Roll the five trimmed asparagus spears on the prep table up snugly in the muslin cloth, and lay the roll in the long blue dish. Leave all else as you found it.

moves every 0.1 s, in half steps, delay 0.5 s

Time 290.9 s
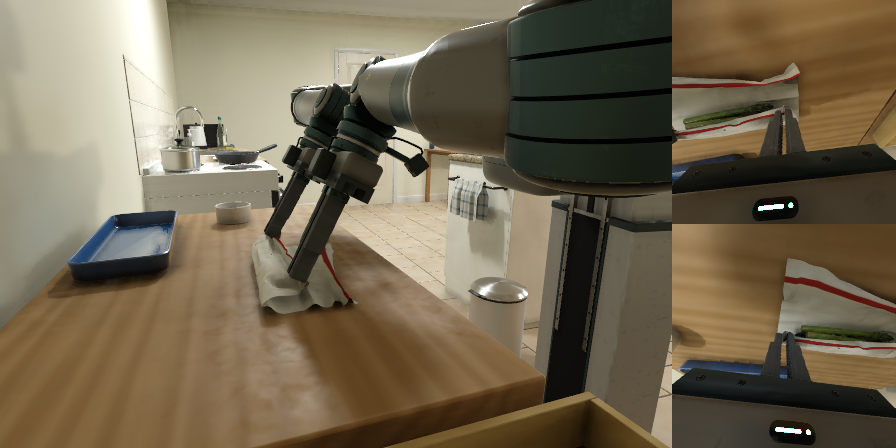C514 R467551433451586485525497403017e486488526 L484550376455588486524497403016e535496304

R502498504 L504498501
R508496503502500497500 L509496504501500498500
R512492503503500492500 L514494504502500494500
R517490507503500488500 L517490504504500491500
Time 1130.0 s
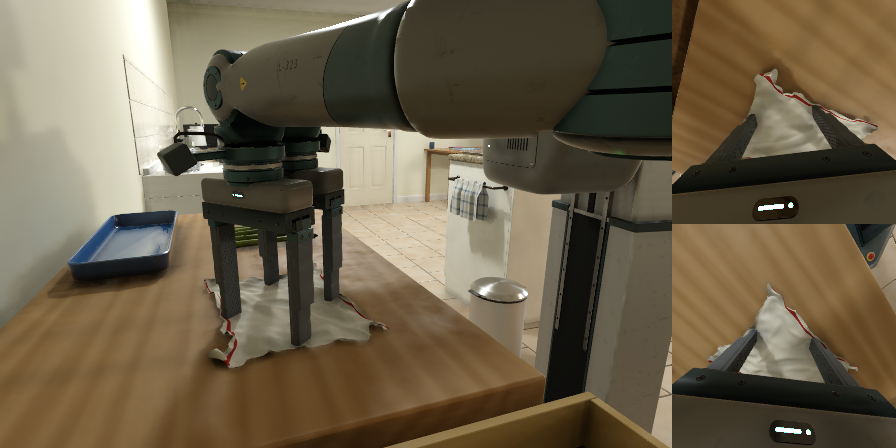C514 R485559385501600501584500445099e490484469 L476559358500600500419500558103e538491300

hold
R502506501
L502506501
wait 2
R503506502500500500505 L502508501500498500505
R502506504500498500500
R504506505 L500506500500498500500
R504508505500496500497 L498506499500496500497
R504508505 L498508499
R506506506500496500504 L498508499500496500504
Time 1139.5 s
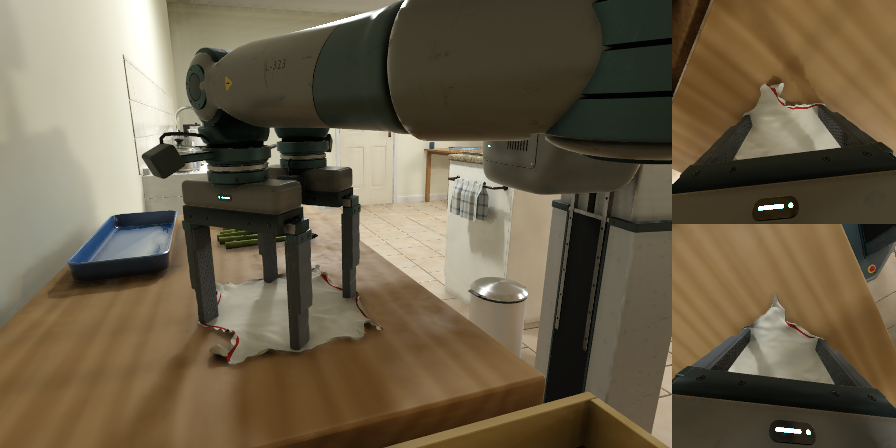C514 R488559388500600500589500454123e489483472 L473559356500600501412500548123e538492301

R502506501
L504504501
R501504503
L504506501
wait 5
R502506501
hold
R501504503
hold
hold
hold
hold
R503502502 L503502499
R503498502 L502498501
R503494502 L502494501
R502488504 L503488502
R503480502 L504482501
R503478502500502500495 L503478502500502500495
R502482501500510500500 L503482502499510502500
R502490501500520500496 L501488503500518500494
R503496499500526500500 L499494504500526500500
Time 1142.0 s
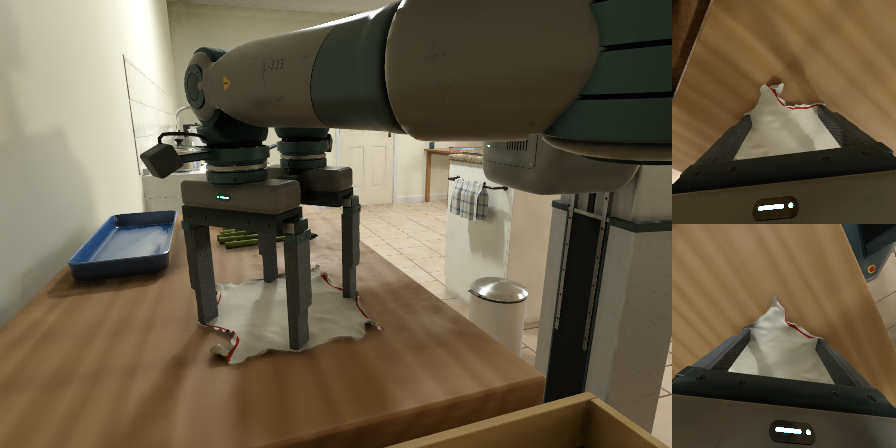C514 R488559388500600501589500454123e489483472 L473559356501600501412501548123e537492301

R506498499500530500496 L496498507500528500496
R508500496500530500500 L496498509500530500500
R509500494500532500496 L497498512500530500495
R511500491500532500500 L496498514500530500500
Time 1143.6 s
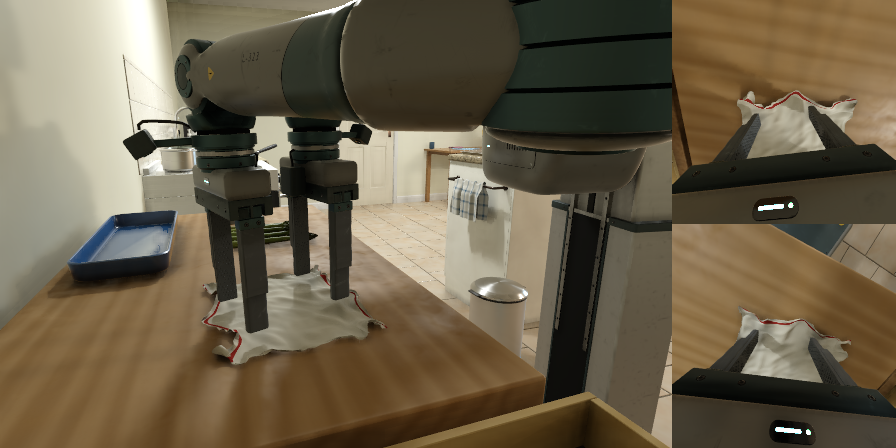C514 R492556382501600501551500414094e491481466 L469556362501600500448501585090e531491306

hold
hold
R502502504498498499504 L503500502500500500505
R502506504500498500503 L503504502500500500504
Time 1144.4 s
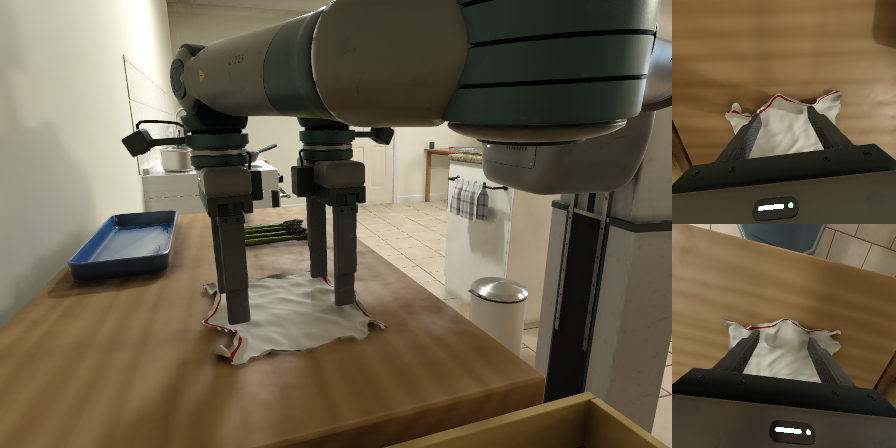C514 R496555378500600501535500406090e493481462 L465556367501600500463501593086e527490310

R502504504499496502504 L503506502
hold
R501500503500500500497 L502498501500500500505
hold
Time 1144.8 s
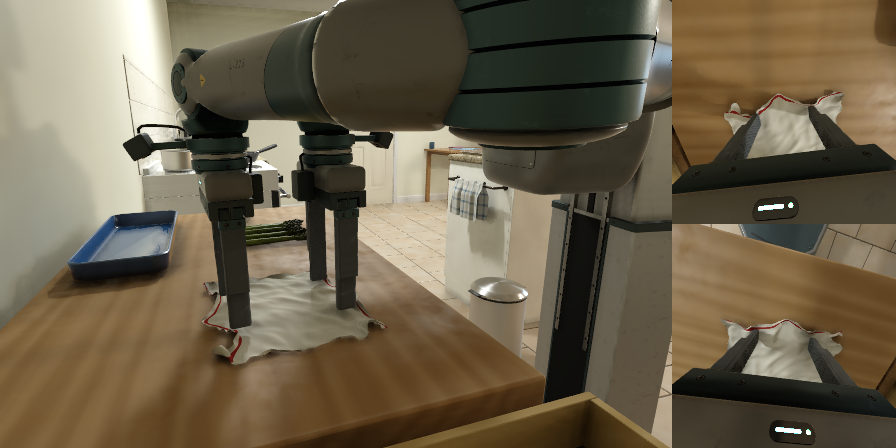C514 R496557378501600501537500407093e492482462 L465557367501600500463501593090e527490310

R502498501
L503498502500500500497
L503498502
hold
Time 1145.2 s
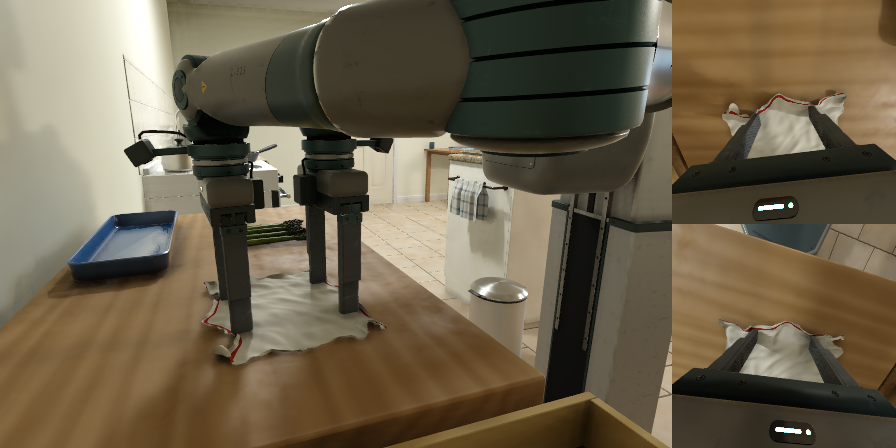C514 R496558378500600500539500408097e492483463 L466559367501600500462500593090e528491310

hold
hold
R502502504 L502502501
R502506504 L502506501
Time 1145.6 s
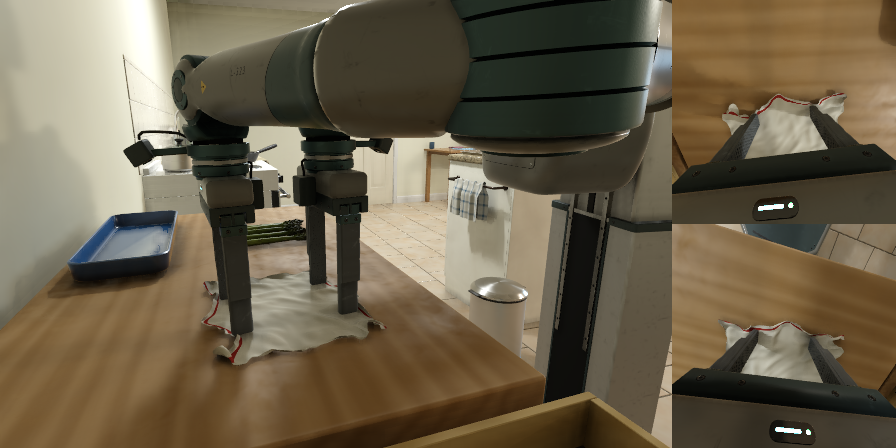C514 R496558378500600500539500408094e492483463 L466558367501600500462500593095e528491310

R502508504 L502508501
R502508501 L502510501
R502510501
hold
R502508501 L502508501
hold
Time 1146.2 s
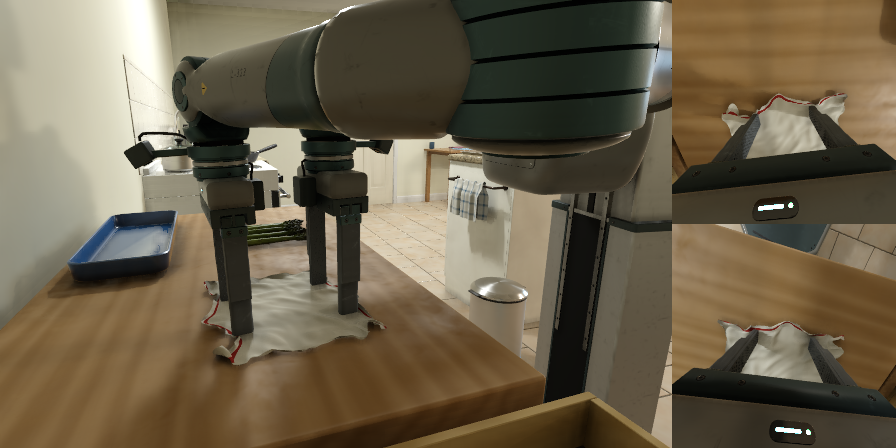C514 R496559379500600500539500408094e492483463 L466559367501600500462500593092e528491310

hold
R501506503
hold
hold
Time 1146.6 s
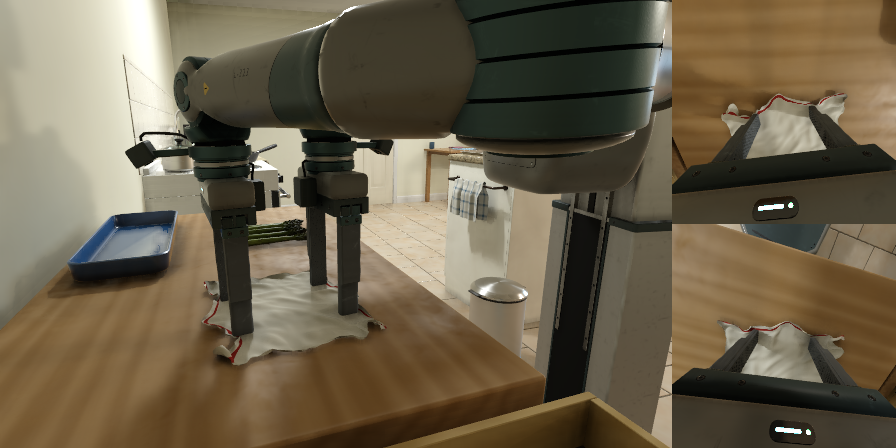C514 R496559378500600500539500408094e492483463 L466559367501600500462500593092e528492310

hold
R503506502500500500503 L502506501498500499503
L499506502
R505506503500500500505 L499506502500500500504
R507506504 L497508501
R507506504500502500503 L497508501500502500503
R508506506 L496506499
R507508504
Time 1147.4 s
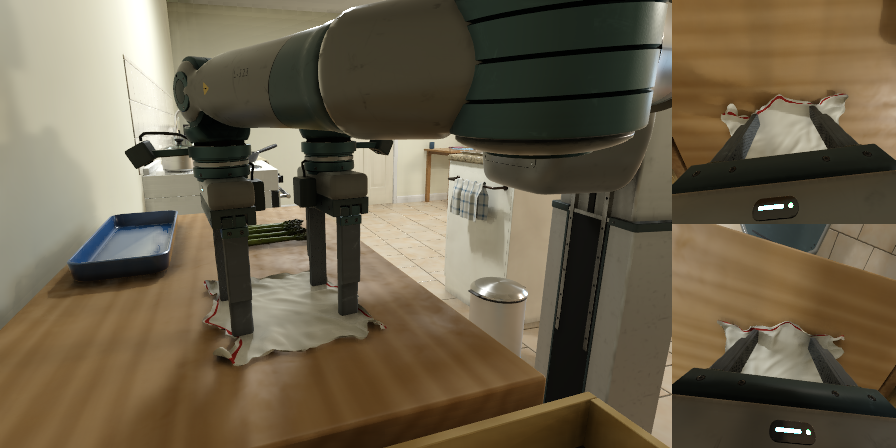C514 R496559378500600500539500408095e492483463 L466559367501600500462500593094e528492310

hold
hold
hold
R505506503501500498504 L500508500500500500503
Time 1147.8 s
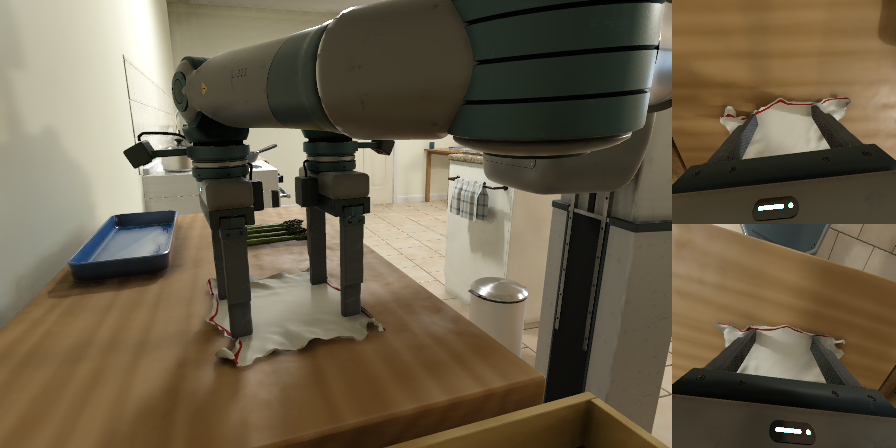C514 R497559379500600500539500408102e492483463 L465559367501600500463500593101e527492310

R508506503501502498500 L497508501500502500500
R509508504501502498503 L497506501498502499504
R509508504 L496506499
R509506504500502500504 L496508499500502500504
R511508505 L496508499
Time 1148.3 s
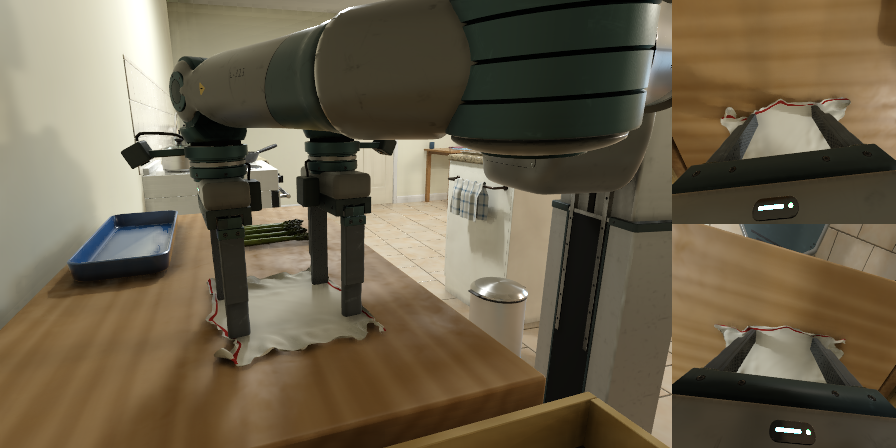C514 R497559379500600500538500407103e492483463 L465559367501600500463500593101e527492310

R509506504 L496506499498502499500
R508508503
hold
hold
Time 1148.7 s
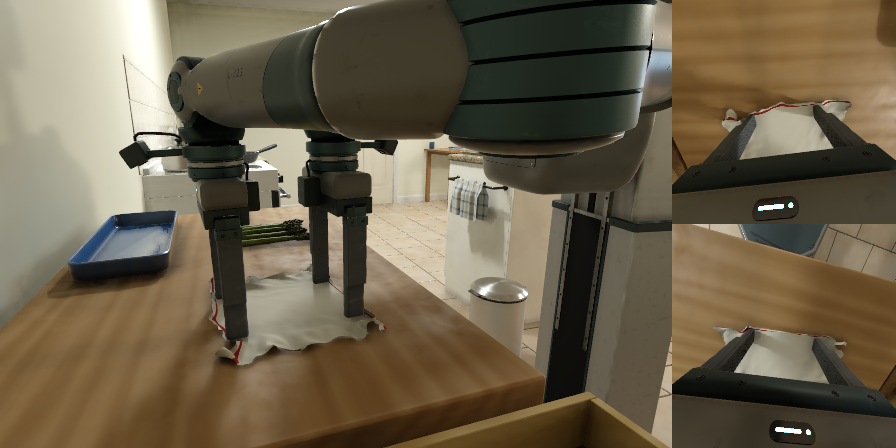C514 R498559379500600500537500407109e492483463 L464559367501600500464500593107e527492310

hold
hold
hold
hold
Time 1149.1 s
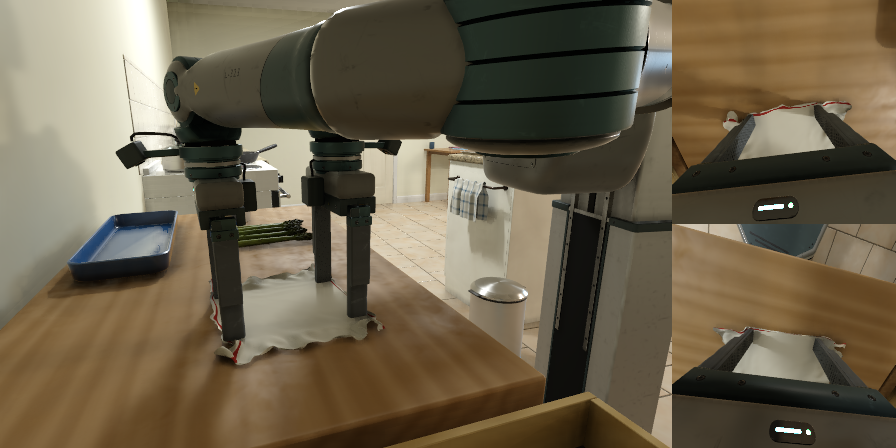C514 R499559379499600500536500407112e492483463 L463559366501600500465500594111e527492311

R505508503501500498503 L500508500500500500503
R508508503
R508506503501500498504 L498508499500500500504
R509506504 L497506498
R508508503501502498504 L497508498500500500504
R508508503 L497506498
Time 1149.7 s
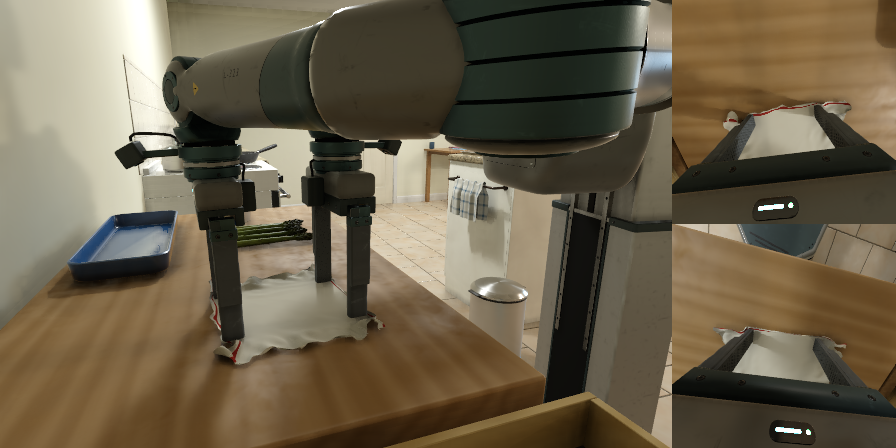C514 R499559379499600500536500407112e492483463 L463559366501600500465500594111e527492311

R507508504 L496506499
hold
R507508504
L500508500
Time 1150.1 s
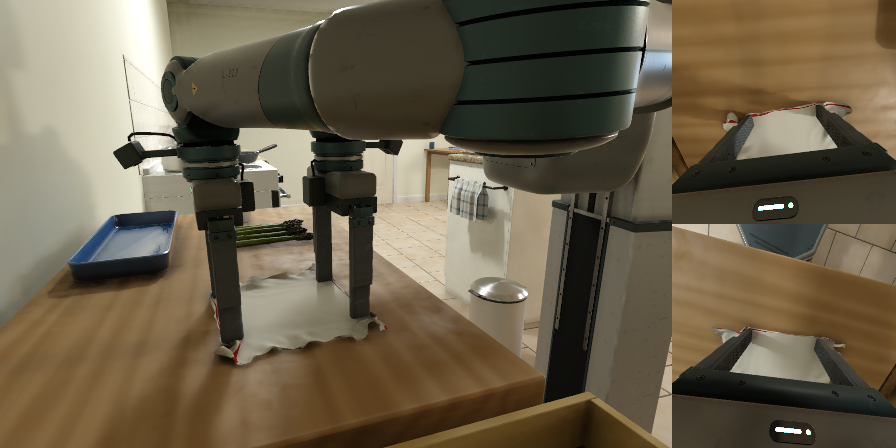C514 R499559379500600500536500407120e492483463 L463559366501600500465500594119e527492311

hold
hold
R505508503500500500505 L500508500500500500505
hold
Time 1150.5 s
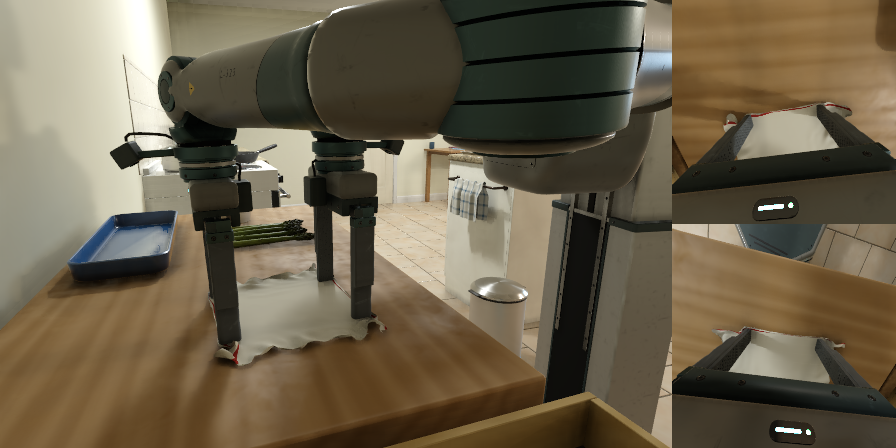C514 R500559379500600500535500406120e492483463 L462559366501600500466500594120e526492311

R507508504
R507506504501500498497 L497506501500502500497
hold
R507508504501500498503 L497508501500502500504
L497508501
hold
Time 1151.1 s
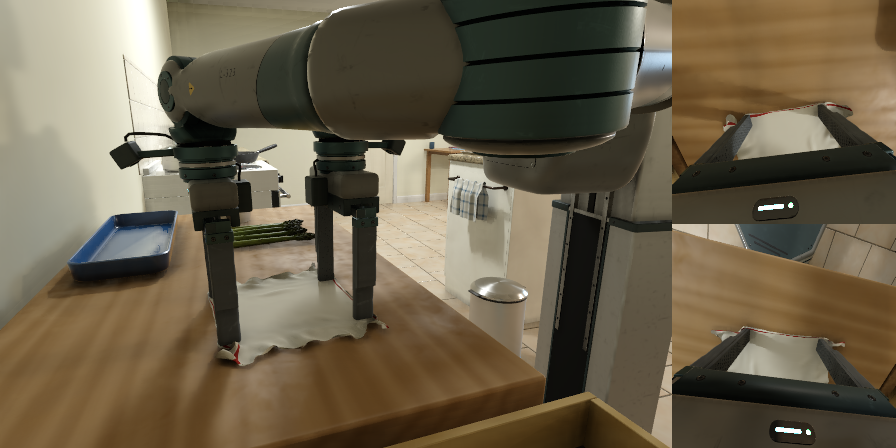C514 R500559379500600500535500406125e492483463 L462559366501600500466500594124e526492311

L498506499
hold
hold
hold
